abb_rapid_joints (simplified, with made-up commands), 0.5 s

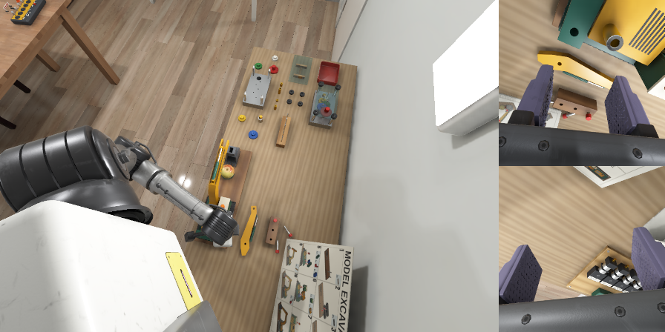R joints -57 2 0 142 0 -86 1, 60 -240 210, -2 -1 -100, 2 -100 1, 94. L joints -9 36 -58 126 10 -90 36, 149 143 153, 0 0 -100, 47 88 0, 55. Torso joints 614. Base. Head 61 69. Camera 187 49 937, 18 31 -93, 87 -49 0
T_ROB_R: MoveAbsJ [-57.5,1.9,-0.3,142.3,0.2,-85.7,0.9], v10, fine, tool0;
T_ROB_R: g_MoveTo 94.0;
T_ROB_L: MoveAbsJ [-9.2,36.3,-58.3,126.4,10.1,-90.3,36.2], v10, fine, tool0;
T_ROB_L: g_MoveTo 55.3;
Set_torso [613.6];
Set_base [0.0,0.0,0.0];
Set_head [60.6,68.8];

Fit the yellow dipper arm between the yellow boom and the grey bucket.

T_ROB_R: MoveAbsJ [-57.5,1.9,-0.3,142.2,0.2,-85.6,0.9], v10, fine, tool0;
T_ROB_L: MoveAbsJ [-13.8,22.1,-43.2,110.3,5.6,-84.9,65.6], v200, fine, tool0;
Set_base [-0.1,-0.1,0.0];
Set_head [60.5,68.8];
